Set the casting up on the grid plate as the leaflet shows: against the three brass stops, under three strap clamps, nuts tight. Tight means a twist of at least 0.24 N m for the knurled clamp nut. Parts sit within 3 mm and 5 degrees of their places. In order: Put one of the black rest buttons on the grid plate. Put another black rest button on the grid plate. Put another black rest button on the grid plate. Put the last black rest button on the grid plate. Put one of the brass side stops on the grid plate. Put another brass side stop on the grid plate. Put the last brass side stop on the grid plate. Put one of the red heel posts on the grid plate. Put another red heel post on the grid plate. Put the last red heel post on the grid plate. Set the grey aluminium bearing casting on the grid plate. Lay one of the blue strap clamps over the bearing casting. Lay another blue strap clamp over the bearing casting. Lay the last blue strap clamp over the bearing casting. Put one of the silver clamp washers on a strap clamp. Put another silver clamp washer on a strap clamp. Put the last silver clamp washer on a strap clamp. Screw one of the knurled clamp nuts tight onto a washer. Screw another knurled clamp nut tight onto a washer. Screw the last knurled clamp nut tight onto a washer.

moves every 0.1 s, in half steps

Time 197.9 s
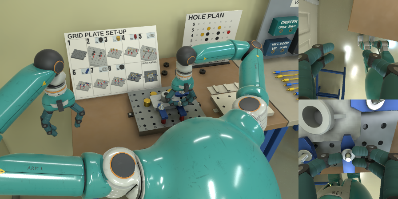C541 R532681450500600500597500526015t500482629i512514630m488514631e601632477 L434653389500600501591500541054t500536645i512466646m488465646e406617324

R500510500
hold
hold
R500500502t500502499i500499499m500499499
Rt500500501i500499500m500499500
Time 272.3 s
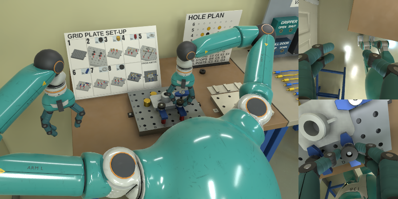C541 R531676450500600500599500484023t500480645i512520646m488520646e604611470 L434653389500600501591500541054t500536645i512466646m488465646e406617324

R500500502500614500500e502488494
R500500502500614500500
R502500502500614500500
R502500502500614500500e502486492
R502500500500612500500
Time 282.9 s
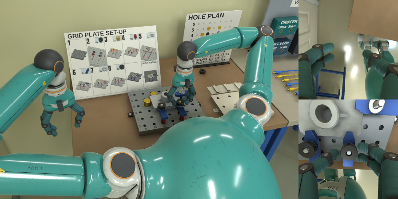C541 R532676449500600500590500544034t500474645i512525647m488525646e604613471 L434653389500600501591500541054t500536645i512466646m488465646e406617324

R500500500500394500500
R502500500500392500500
R502502500498392500500e502510504
R502502500498392500500
R500500500500392500500
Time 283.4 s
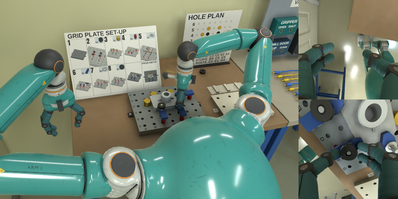C541 R532676449500600500509500600034t500474645i512525647m488525646e604616472 L434652389500600501591500541054t500536645i512466646m488465646e406616324

R500500498500390500500e498510504
R502500500498392500500
R502500502498392500500
R502500502500392500500e498508502
R500500500500400500500
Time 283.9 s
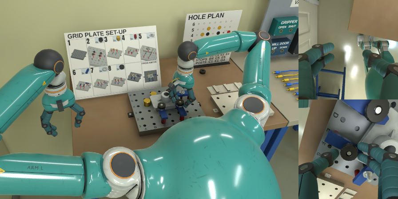C541 R532676449500600500419500559034t500474645i512525647m488525646e604619473 L434653389500600501591500541054t500536645i512466646m488465646e406617324

R500500500500438500500
R500500500500478500500
hold
R500500500
Rt500504500i500496500m500496500
Ri500495500
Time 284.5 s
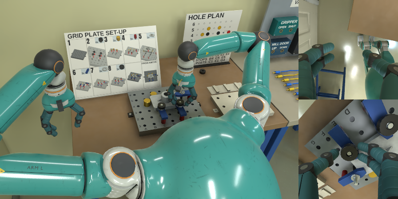C541 R532676449500600500406500534033t500474645i512525647m488525646e604620474 L434653389500600501591500541054t500536645i512466646m488465646e406617324

R500498500t500504500i500495500m500495500
R500498500500502498500t500504500i500495500m500495500
R500500500500504498500t500499500i500499500m500499500
R500500500500512500500t500510497i500491497m500492498
R502500500500526500500t500521491i500483493m500484494
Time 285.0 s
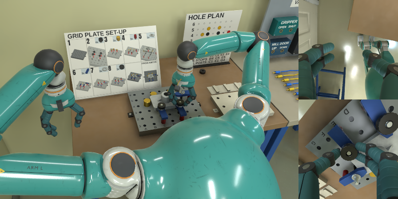C541 R532676449500600500408500539027t500477645i512521647m488522647e603620474 L434653389500600501591500541054t500536645i512466646m488465646e406617324

R502500500500558500500t500529486i500477491m500478491
R500500500502590500500i500478491m500478491e502484494
R500498500502604500500t500527487i500477491m500477491
R500498500502606500500m500478491
R500498500500608500500
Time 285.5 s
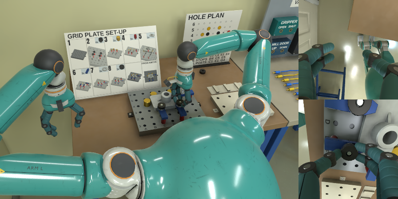C541 R532676449500600500463500593023t500480644i512520646m488520646e604618473 L434653389500600501591500541054t500536645i512466646m488465646e406617324

R500498500500608500500e502486494
R500498500502608500500
R500498500502608500500
R500498502500608500500e502486494
R500498502500608500500
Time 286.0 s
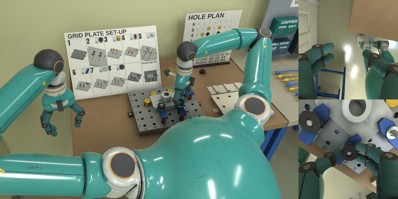C541 R532676449500600500560500580023t500480644i512520646m488520646e604614472 L434652389500600501591500541054t500536645i512466646m488465646e406617324

R500500502502606500500
R500498502502606500500e500484492
R502498502502608500500
R502498502502608500500
R502500502500606500500
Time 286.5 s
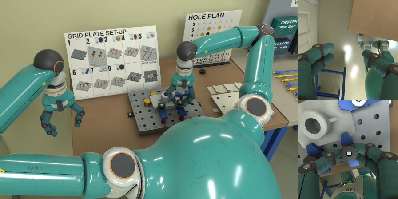C541 R532676450500600500600500491023t500480644i512520646m488520646e604611470 L434653389500600501591500541054t500536645i512466646m488465646e406617324

R502500502500604500500e502488494
R502498502500606500500
R502498500502606498500
R502500500500606498500e500484492
R502500500500608500500
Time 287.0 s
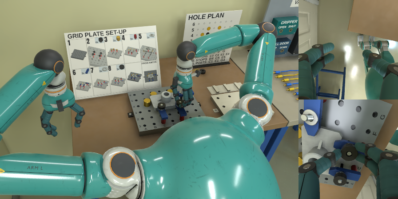C541 R532676450501600500546500411023t500480644i512520646m488520646e604608469 L434653389500600500591500541054t500536645i512466646m488465646e406617324

R502498500502608500500
R502500500502606500500
R502500500500606500500e502486492
R502500500500608500500
R502500500500608500500
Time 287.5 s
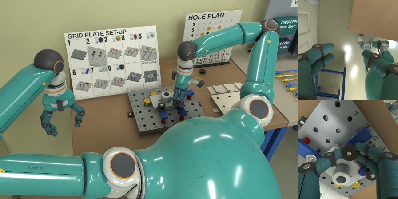C541 R532676450500600500449500414023t500480644i512520646m488520646e605605467 L434652389500600501591500541054t500536645i512466646m488465646e406617324

R502500500500600500500e500486492
R502500500500562500500
hold
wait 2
Rt500514495i500488496m500488496
Rt500499500i500499500m500499500
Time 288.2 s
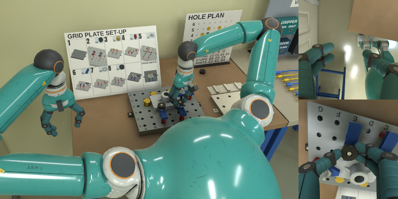C541 R532676450500600500415500447023t500480644i512520646m488520646e605603466 L434653389500600501591500541054t500536645i512466646m488465646e406617324

R500500500500494500500t500498500i500501500m500501500
R500500500500482500500t500497500i500502500m500502500
R500500500500448500500t500498500i500503500m500503500
R500500502500412500500
R500500502500396500500
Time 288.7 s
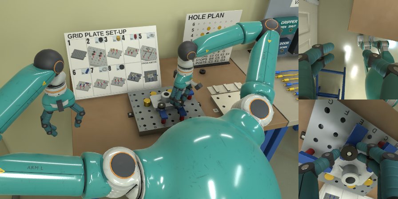C541 R533676450500600500441500419030t500476645i512524647m488524646e605605467 L434653389500600501591500541054t500536645i512466646m488465646e406617324

R498500500500392500500t500499500i500502500e498506504
R498500500500392500500t500498500
R498498500500392500500m500501500
R498500500500392500500
R498500498500392500500t500499501e498510506
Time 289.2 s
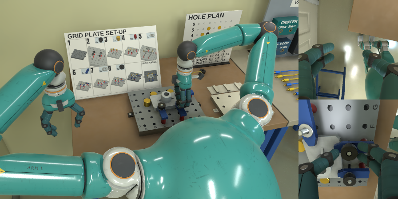C541 R532676450500600500538500408034t500474645i512525647m488525647e605608469 L434653389500600501591500541054t500536645i512466646m488465646e406617324

R500500498500392500500
R500500498498392500500
R500500500498392500500e498508504
R500500500500392500500
R498500498500392500500
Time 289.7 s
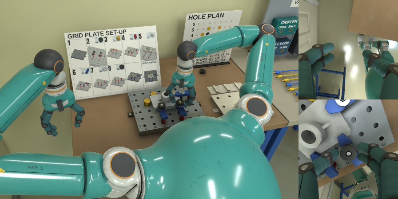C541 R532676450500600500599500485035t500474646i512525647m488525647e604611470 L434652389500600501591500541054t500536645i512466646m488465646e406616324

R500502498500392500500e496510504
R500500500500392500500
R502500498500394500500
R502500498498394500500e500510504
R500500498498392500500
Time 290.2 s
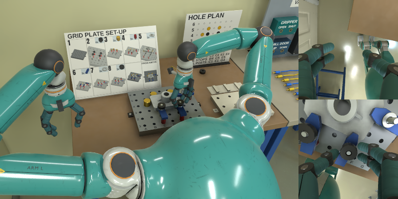C541 R532676449500600500565500576035t500474646i512525647m488525647e604614472 L434652389500600501591500541054t500536645i512466646m488465646e406617324

R500500500500392500500
R502502500500392500500e500508502
R502500500498392500500
R502498500498392500500
R500500500500392500500
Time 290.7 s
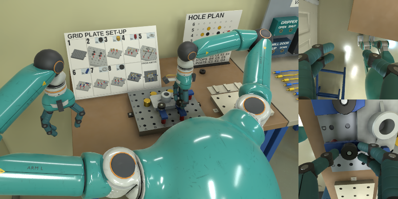C541 R532676449500600500468500595035t500474646i512525647m488525647e604617473 L434653389500600501591500541054t500536645i512466646m488465646e406617324

R500500500500392500500e498510504
R500500500500392500500
R502500502500400500500
R502500502500438498500
R500500500500478498500
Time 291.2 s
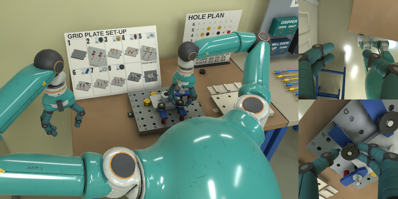C541 R533676449500600500407500536035t500474646i512525647m488525647e604621474 L434653389500600501591500541054t500536645i512466646m488465646e406617324

hold
R500500500
Rt500505500i500495500m500496500
Rt500506500i500494500m500495500
Rt500506500m500495500
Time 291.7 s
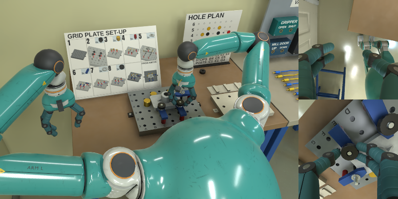C541 R532676449500600500406500535028t500478646i512522647m488523647e603621474 L434653389500600501591500541054t500536645i512466646m488465646e406617324

R500500500500502502500t500506500i500499500m500495500
R500500500500504502500t500507498i500494498m500496499
R500502500500512500500t500518493i500486495m500487496
R498502500500526500500t500527486i500477491m500479491e500492498
R498500500500558500500t500529485i500476490m500477490
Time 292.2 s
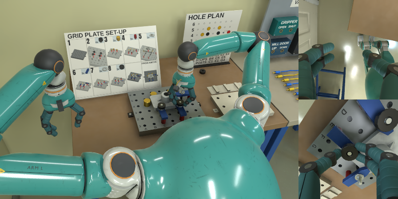C541 R532676449500600500413500550023t500480645i512520646m488521646e604620474 L434652389500600501591500541054t500536645i512466646m488465646e406617324

R498500500500590500500t500529485i500476491m500477491
R498500500500604500500e500484494
R498500500500606500500
R500500500502606500500
R500500502502608500500t500526487i500478492m500479492
